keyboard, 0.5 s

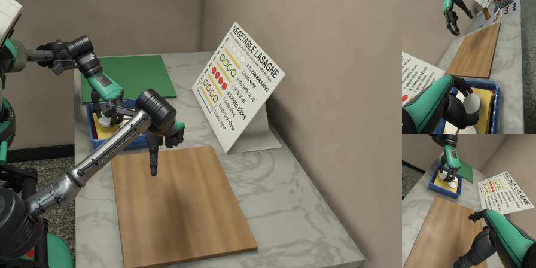R -62 610 773, 0 100 -1, 12 1 99, 96, tips 15 -12 123, 24 104 125, 6 106 125, -10 40 66, -21 39 60. L -240 689 1040, 0 100 -1, -85 0 53, 44, tips 15 -15 124, 24 -74 125, 6 -75 125, -10 -41 60, -21 -40 55. Base. Camera 771, 4 57 82, 100 -6 0

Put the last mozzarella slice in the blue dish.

L> f13 s1 x15
